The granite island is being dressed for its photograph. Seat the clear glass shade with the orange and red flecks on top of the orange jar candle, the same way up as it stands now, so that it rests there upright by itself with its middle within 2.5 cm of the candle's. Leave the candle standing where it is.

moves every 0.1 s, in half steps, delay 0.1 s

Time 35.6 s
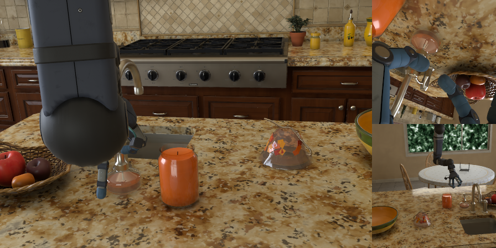C519 R463582450495585552401491506021t500481633i615500629m500519632r385500629e473536351

R565442539528490478500
R569444545524490474500
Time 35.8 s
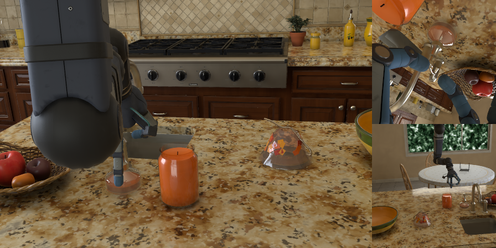C519 R470575454499580561400498501021t500481633i615500629m500519632r385500629e471536350

R573448549518490472500
R577450555514490470500
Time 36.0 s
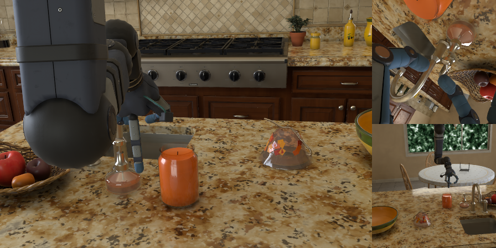C519 R478569459505575566400509497021t500481633i615500629m500519632r385500629e469536353

R581454555508490468500
R581460555504490468500
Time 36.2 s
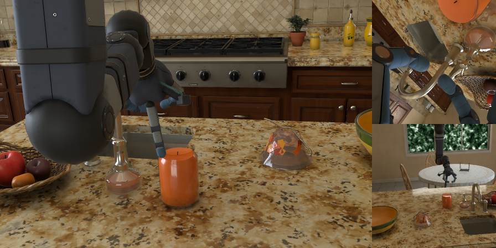C519 R486564465511572569402520494021t500481633i615500629m500519632r385500629e469537359

R581462557502490468500
R583466559500490470500
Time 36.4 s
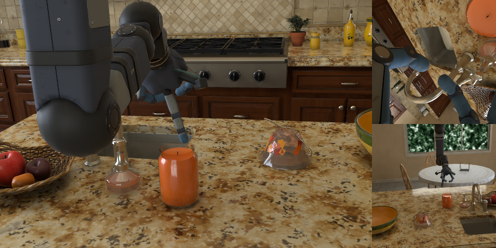C519 R495560471516570570406532490021t500481633i615500629m500519632r385500629e470538366

R585470561496490472500
R585474559494490472500
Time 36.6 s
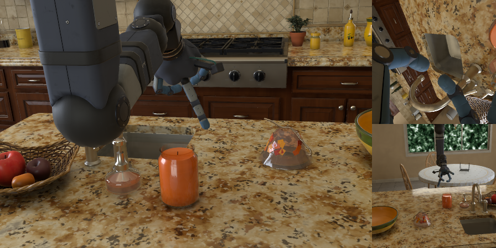C519 R504557478520569570410541486021t500481633i615500629m500519632r385500629e473538375

R585476559492490474500
R585478561490490476500
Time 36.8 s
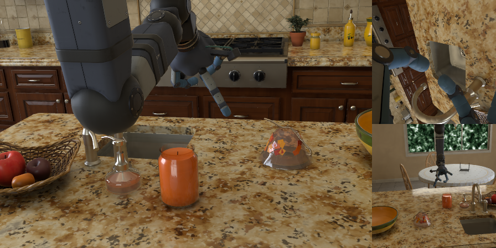C519 R513555484524569569415549481021t500481633i615500629m500519632r385500629e476537383

R587478563488492478500
R585482561486492482500
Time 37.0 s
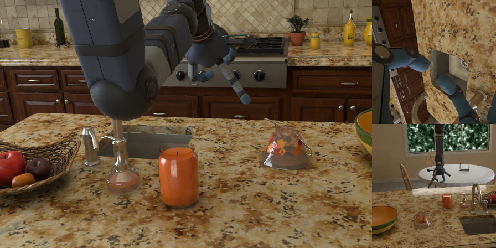C519 R522552491528569567420555476021t500481633i615500629m500519632r385500629e481534392

R587484561482490484500
R587486561480490488500
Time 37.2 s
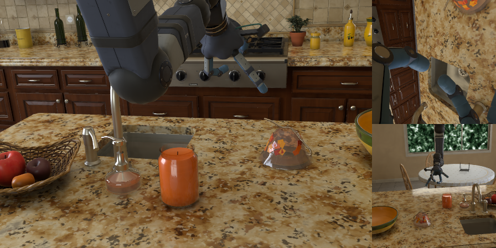C519 R532551497529572563425558469021t500481633i615500629m500519632r385500629e487530402

R585488563478490492500
R585490559476492494500
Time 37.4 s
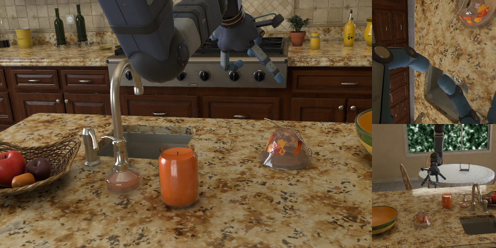C519 R541550504529576558428557462021t500481633i615500629m500519632r385500629e494524411

R579490557476492498500
R565494547478494502500
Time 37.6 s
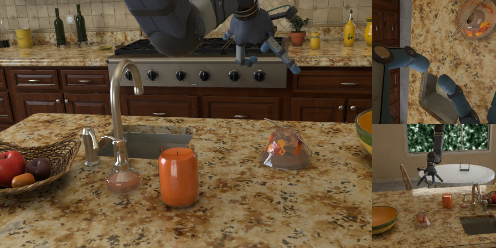C519 R550549510528581552430554454021t500481633i615500629m500519632r385500629e500515421

R551496535482498504500
R530498520488500504500
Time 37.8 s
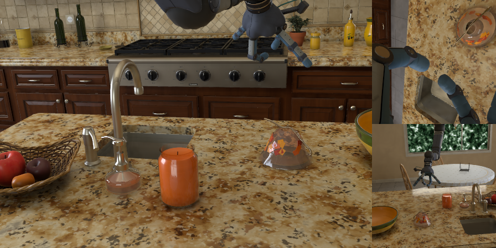C519 R556549514527584547429550450021t500481633i615500629m500519632r385500629e506506427

hold
hold
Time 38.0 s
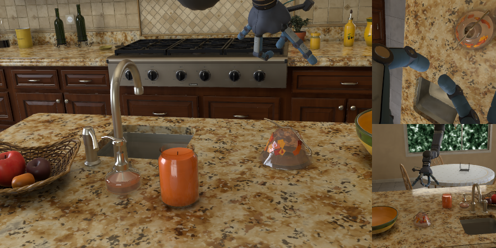C519 R557548515526586545429548449021t500481633i615500629m500519632r385500629e507502429

R498502500
hold
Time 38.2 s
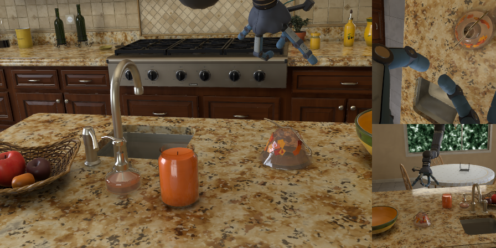C519 R557549515526586545429548449021t500481633i615500629m500519632r385500629e507502429

hold
R500504500
R500512500e498514500
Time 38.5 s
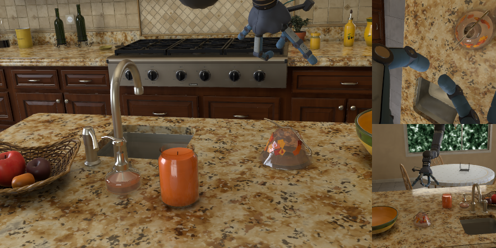C519 R557549515526586545429548449021t500481633i615500629m500519632r385500629e507502429

R500524500e498528500
R500536498e498540500
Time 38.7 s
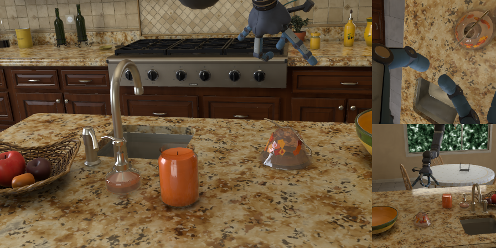C519 R557550515526586545429548449021t500481633i615500629m500519632r385500629e507505429

R500544500e498544500
R500556500e498546500
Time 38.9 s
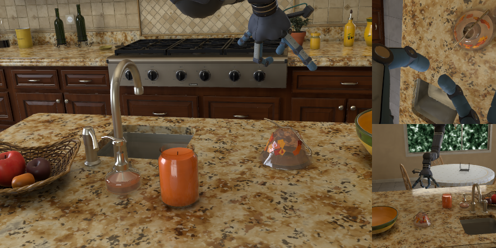C519 R557555515526586545429548449021t500481633i615500629m500519632r385500629e507510429

R500556500e498546500
R500548500e498544498
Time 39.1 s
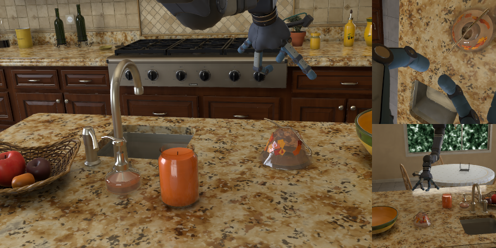C519 R557559515526586545429548449021t500481633i615500629m500519632r385500629e507512429

R500542500e500544500
R500542500e500544500
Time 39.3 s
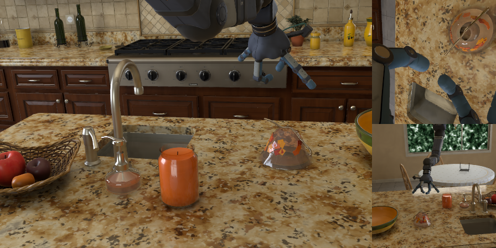C519 R557566515526586545429548449021t500481633i615500629m500519632r385500629e507519429

R500542500e500544500
R500542500e500544500
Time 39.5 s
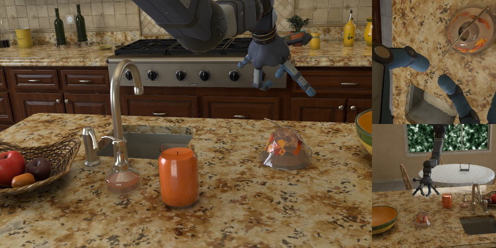C519 R557569515526586545429548449021t500481633i615500629m500519632r385500629e507522429

R500542500e500544500
R500544500e498544500
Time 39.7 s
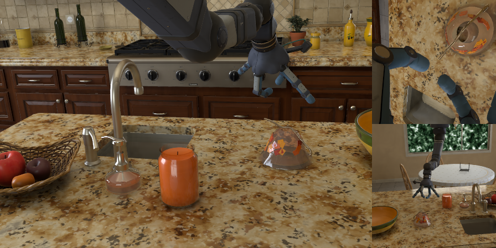C519 R557575515526586545429548449021t500481633i615500629m500519632r385500629e507529429

R500542500e500544500
R500544500e500544500
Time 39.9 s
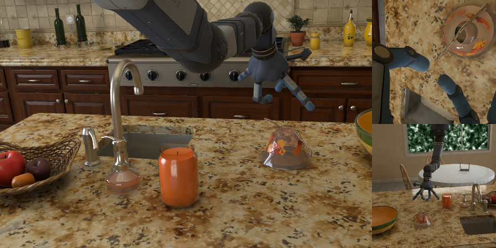C519 R557580515526586545429548449021t500481633i615500629m500519632r385500629e507533429

R500544500e500544500
R500544500e500544500
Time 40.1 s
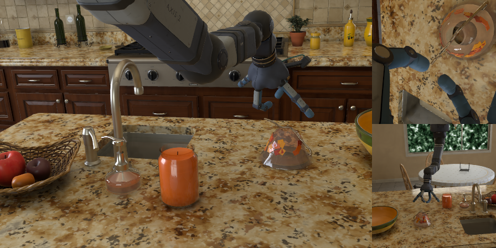C519 R557583515526586545429548449021t500481633i615500629m500519632r385500629e507536429

R500538500e500544500
R500530500e500542500
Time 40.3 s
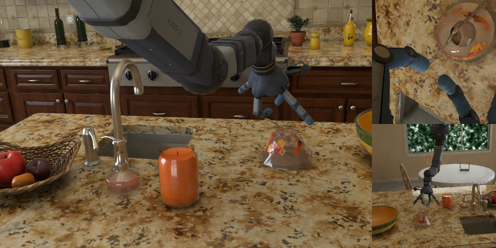C519 R557589515526586545429548449021t500481633i615500629m500519632r385500629e507543429

R500516500e500526500
R500506500
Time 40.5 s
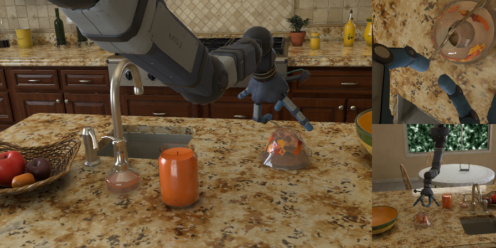C519 R557592515526586545429548449021t500481633i615500629m500519632r385500629e507546429

hold
hold
